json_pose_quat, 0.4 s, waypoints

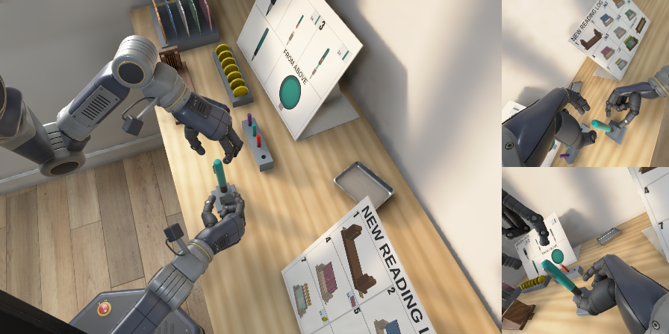R 404 234 861, -7 94 -34, 100 7 0, 19, tips 15 23 125, 15 70 126, 6 44 74, -10 40 66, -21 39 60. L 401 273 984, 0 0 -100, -94 34 0, 41, tips 15 -19 124, 24 -74 125, 7 -75 125, -10 -41 66, -21 -39 60. Base. Camera 484 -205 1666, -1 54 -84, 100 -7 -6
{"right": {"position": [0.404, 0.234, 0.861], "rotation": [0.420, -0.559, -0.599, -0.389], "gripper": 0.019, "thumb": [0.015, 0.023, 0.125], "index": [0.015, 0.070, 0.126], "middle": [0.006, 0.044, 0.074], "ring": [-0.010, 0.040, 0.066], "little": [-0.021, 0.039, 0.060]}, "left": {"position": [0.401, 0.273, 0.984], "rotation": [0.000, 0.574, -0.819, 0.003], "gripper": 0.041, "thumb": [0.015, -0.019, 0.124], "index": [0.024, -0.074, 0.125], "middle": [0.007, -0.075, 0.125], "ring": [-0.010, -0.041, 0.066], "little": [-0.021, -0.039, 0.060]}, "base": [0.000, 0.000, 0.000]}

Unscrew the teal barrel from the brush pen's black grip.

{"right": {"position": [0.403, 0.266, 0.848], "index": [0.015, 0.071, 0.125], "ring": [-0.010, 0.041, 0.066]}, "left": {"position": [0.402, 0.273, 0.929], "ring": [-0.010, -0.041, 0.065]}}
